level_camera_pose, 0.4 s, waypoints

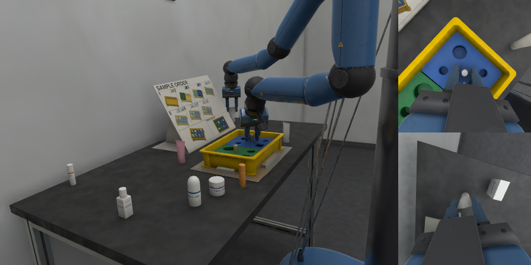R 159 315 1601, 2 98 17, 99 0 -12, 35. L 177 321 1084, 1 87 50, 100 0 -2, 27. Base. Camera 1167, -2 26 96, 100 6 0
R540579650502598517599500488035 L544580521501587550600500498027 B500500500

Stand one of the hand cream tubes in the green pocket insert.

R540577650502598517599500489000 L544579521500587550600500498027
